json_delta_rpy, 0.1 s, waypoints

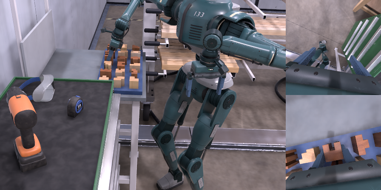R 315 -430 65, 29 -18 -94, -53 -85 0, 48. L 300 340 233, 0 0 -100, 94 -34 0, 110. Base. Camera 1047 1070 825, -47 -72 -52, -85 52 4

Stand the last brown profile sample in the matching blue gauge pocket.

{"right": {"position": {"x": 0.3, "y": -0.4, "z": -1.6}, "grip": 0.39}, "left": {"position": {"x": 0.4, "y": 0.0, "z": 0.3}, "rotation": {"roll": 0.1, "pitch": 0.2, "yaw": -0.8}}, "base": {"forward": 0.0, "left": -0.1, "turn_left": 0.0}}
